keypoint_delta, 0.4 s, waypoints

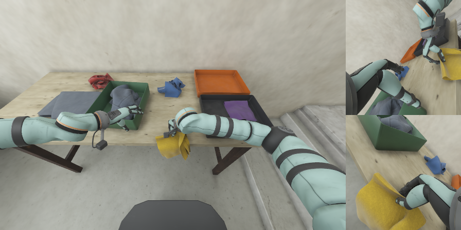R -4 496 291, -8 98 -17, -31 14 94, 2, tips 13 31 104, 17 45 105, 4 45 105. L -164 391 293, 27 91 30, -60 41 -68, 79, tips 13 7 104, 18 -85 106, 4 -85 105. Base. Head 0 40. Camera 1319, 0 77 64, 100 0 0

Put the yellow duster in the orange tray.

R498504519490497492490497482t500505498i500496499m500499500 L501499502499499501495505495t500499500i500500500m500500500 B499500500
